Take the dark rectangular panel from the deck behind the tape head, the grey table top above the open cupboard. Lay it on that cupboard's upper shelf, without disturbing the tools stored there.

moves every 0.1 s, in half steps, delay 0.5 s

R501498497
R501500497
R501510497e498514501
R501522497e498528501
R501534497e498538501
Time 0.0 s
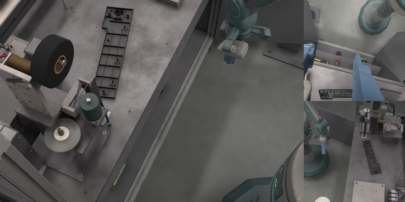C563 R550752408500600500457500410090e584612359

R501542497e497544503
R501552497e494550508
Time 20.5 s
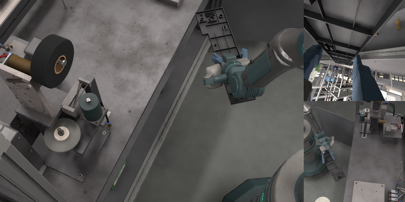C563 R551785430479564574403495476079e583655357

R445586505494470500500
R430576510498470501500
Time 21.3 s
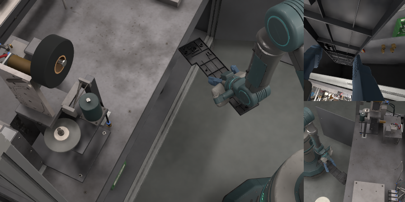C563 R541824431458572555418495443079e573684387

R404544517504480505500
R404544517503480503500
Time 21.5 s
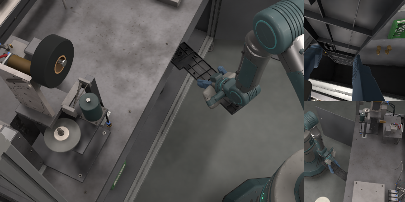C563 R531831433452571551424495435079e568691389

R403542519503480503500
R401540520501482504500
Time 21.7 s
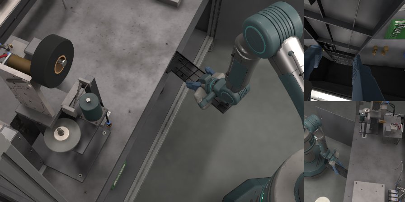C563 R521837435447571547430495429079e564698391

R403540519501484504500
R403538519503486503500
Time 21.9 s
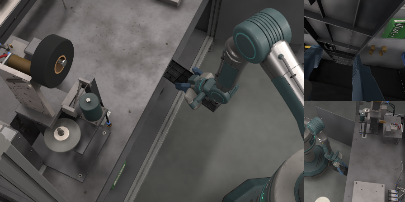C563 R511843437442569543436494423079e560705392

R404536521503488503500
R406532522503490501500
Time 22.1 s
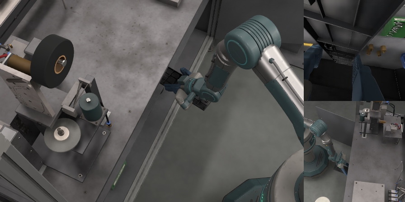C563 R500848439439569539442494419079e556713392

R417526523504492501500
R437516519505494503500
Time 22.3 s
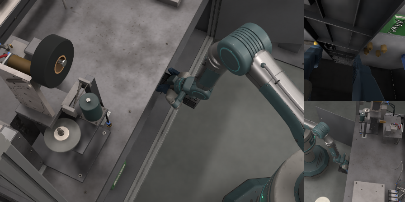C563 R490854441435568535448494415079e553721392

R456508514505498503500
R473500509
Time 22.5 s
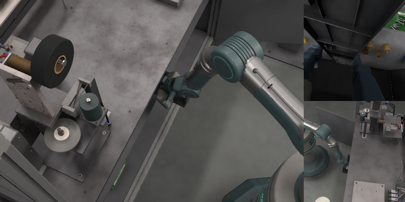C563 R479858443433567532452494412079e549729391

R484496503
hold
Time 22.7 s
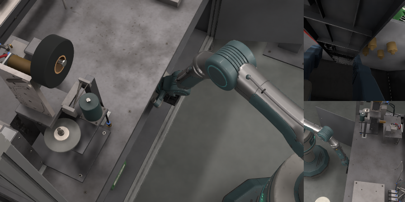C563 R470862446432567530455494411079e547737390

hold
R500494500
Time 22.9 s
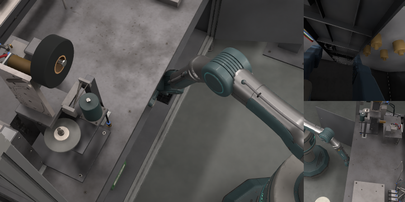C563 R466864447431567530457495410079e546742389

hold
R498496501
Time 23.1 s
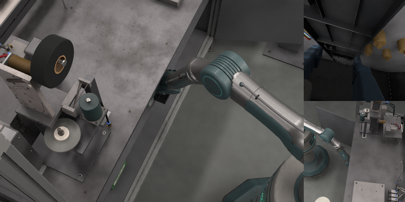C563 R464865448432566530456496410079e545743388

R485502507503498501500
R470510516
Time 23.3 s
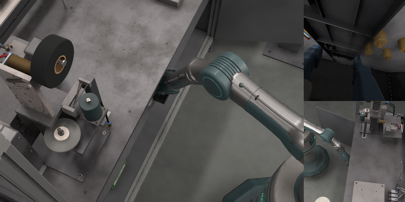C563 R464864448431566530456496410079e545744388

R459520524503500503500
R501498497500500500500
hold
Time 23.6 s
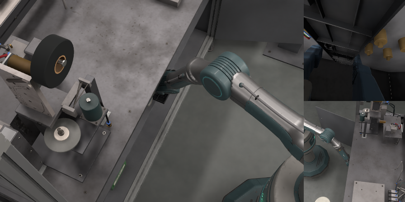C563 R463864448431566530456496410079e545744388

hold
hold
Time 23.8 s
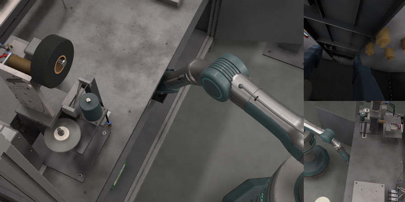C563 R462866449431566530457496410079e545747388

hold
R504510501
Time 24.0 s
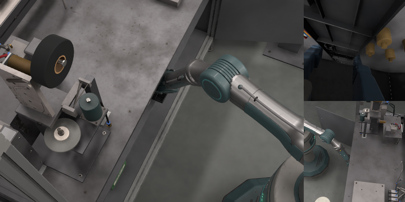C563 R462866449431566530457496410079e545747388

R507524502503500501500
R502532506503500503500
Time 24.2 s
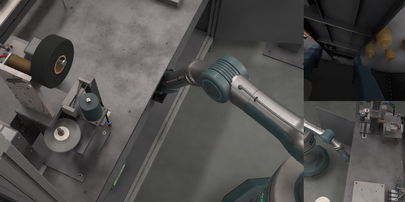C563 R461866449431566530457496410079e545747388

R490528509504502505500
R479518513
R471508516
R467502515503500501500
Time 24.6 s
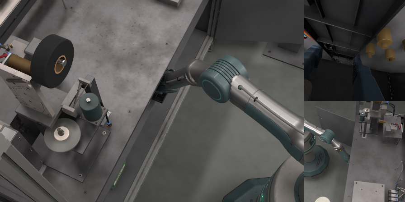C563 R462868449431566529457496410079e546750388

R471504514
R476506510
